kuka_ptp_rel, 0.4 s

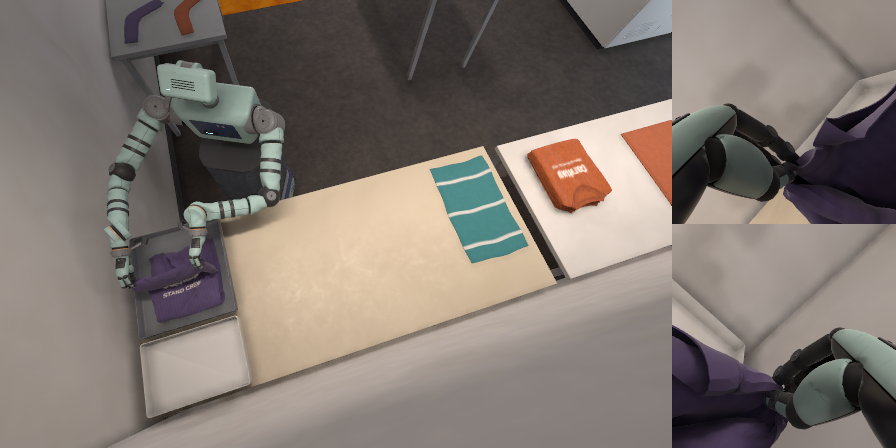R joints 77 38 -40 58 54 -40 32, 799 -171 182, 50 14 -85, 82 22 52, 0, tips 14 37 102, 19 48 105, 4 45 103. L joints 75 25 -46 86 30 -101 99, 691 58 183, 52 11 -85, -83 -18 -53, 0, tips 12 -42 101, 19 -48 105, 2 -46 104. Torso joints 192. Base. Camera 902 592 1430, -34 -2 -94, -13 99 3

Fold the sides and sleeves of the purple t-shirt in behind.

R: PTP_REL {A1 4.99, A2 -3.86, A3 -0.30, A4 -9.38, A5 -0.47, A6 6.40, A7 -5.00}
L: PTP_REL {A1 3.55, A2 2.56, A3 -1.58, A4 -3.46, A5 -1.77, A6 6.45, A7 -1.90}
